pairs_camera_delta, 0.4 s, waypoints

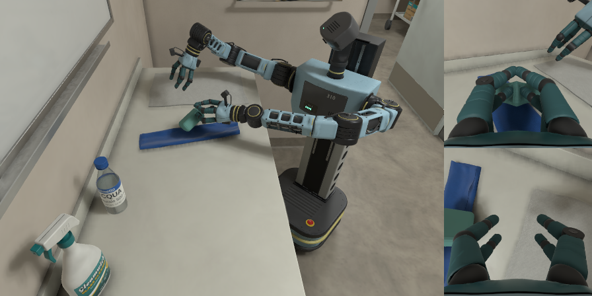R -188 -282 1270, -47 78 42, -40 -61 68, 59, tips 19 -38 131, 19 38 131, -19 38 131, -19 -38 131. L -87 -149 1132, -93 -16 32, 35 -61 71, 0, tips 19 2 131, 19 -8 133, -19 -15 128, -19 10 128. Camera 1657, 1 -75 -66

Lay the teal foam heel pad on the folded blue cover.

R: position x=+0 y=+0 z=+0 grip=+1 index index_x=+0 index_y=+0 index_z=+0 middle middle_x=+0 middle_y=+0 middle_z=+0 ring ring_x=+0 ring_y=+0 ring_z=+0 | L: position x=+23 y=+57 z=+7 rotation rx=-1.7 ry=+10.9 rz=+3.8 thumb thumb_x=+0 thumb_y=-23 thumb_z=-16 index index_x=+0 index_y=+37 index_z=-26 middle middle_x=+0 middle_y=+23 middle_z=-12 ring ring_x=+0 ring_y=-22 ring_z=-12
